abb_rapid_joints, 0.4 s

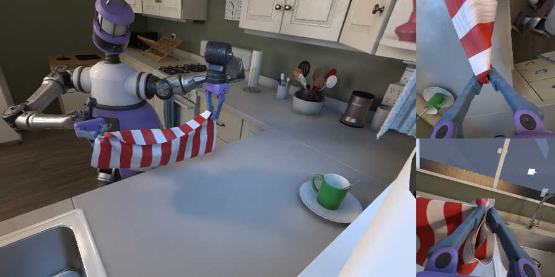R joints 75 -1 -78 85 -22 -35 -91, 567 225 1138, 66 72 21, 73 -68 0, 4. L joints 7 109 16 97 113 -110 -32, 350 522 1146, 0 0 -100, -71 -71 0, 4. Torso joints 188. Camera 1100 587 1471, -87 -9 -49, -14 99 7
T_ROB_R: MoveAbsJ [74.7,-0.7,-78.0,85.3,-22.3,-34.9,-91.2], vmax, fine, tool0;
T_ROB_R: g_MoveTo 4.0;
T_ROB_L: MoveAbsJ [7.0,109.1,16.3,97.1,113.1,-109.9,-32.3], vmax, fine, tool0;
T_ROB_L: g_MoveTo 3.9;
Set_torso [188.3];

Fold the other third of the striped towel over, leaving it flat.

T_ROB_R: g_MoveTo 6.5;
T_ROB_L: g_MoveTo 1.0;
